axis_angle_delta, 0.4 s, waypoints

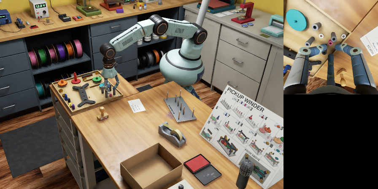R -342 -610 872, 0 1 -100, 90 -43 0, 26, tips 0 -21 147, 18 10 146, -18 11 146. Base. Camera 546 -1802 1824, -40 72 -56, 87 49 1

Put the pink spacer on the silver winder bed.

position: 0.0 0.1 -4.8; gripper: 2.6; thumb: 0.0 -0.1 0.0; index: 0.0 0.0 0.0; middle: 0.0 0.0 0.0
